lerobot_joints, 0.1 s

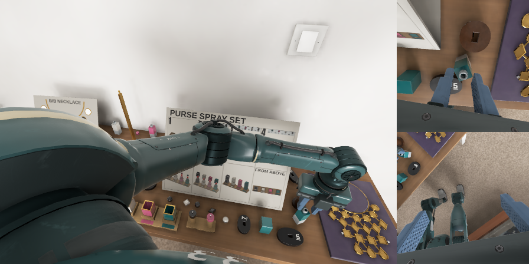R joints -21 137 34 116 -49 77 -137, 373 -242 413, 0 0 -100, 0 -100 0, 110. L joints 63 5 -79 63 61 -86 79, 506 -4 85, 0 1 -100, 38 -93 -1, 28. Torso joints 452. Base. Head 42 42. Camera 91 56 626, 55 50 -67, 67 -74 0
{"right_j1.pos": -21.0, "right_j2.pos": 136.6, "right_j3.pos": 34.5, "right_j4.pos": 115.7, "right_j5.pos": -48.8, "right_j6.pos": 76.5, "right_j7.pos": -136.5, "right_grip.pos": 100, "left_j1.pos": 62.7, "left_j2.pos": 4.6, "left_j3.pos": -78.7, "left_j4.pos": 63.0, "left_j5.pos": 61.4, "left_j6.pos": -85.7, "left_j7.pos": 79.2, "left_grip.pos": 26, "t1.pos": 451.5, "forward.pos": 0.0, "left.pos": 0.0, "turn_left.pos": 0.0, "pan.pos": 42.0, "tilt.pos": 42.0}

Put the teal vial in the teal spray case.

{"right_j1.pos": -21.0, "right_j2.pos": 136.6, "right_j3.pos": 34.5, "right_j4.pos": 115.8, "right_j5.pos": -48.8, "right_j6.pos": 76.5, "right_j7.pos": -136.5, "right_grip.pos": 100, "left_j1.pos": 62.1, "left_j2.pos": 4.2, "left_j3.pos": -78.9, "left_j4.pos": 62.2, "left_j5.pos": 60.9, "left_j6.pos": -85.0, "left_j7.pos": 78.9, "left_grip.pos": 26, "t1.pos": 451.5, "forward.pos": 0.1, "left.pos": -0.2, "turn_left.pos": 0.0, "pan.pos": 41.9, "tilt.pos": 42.0}
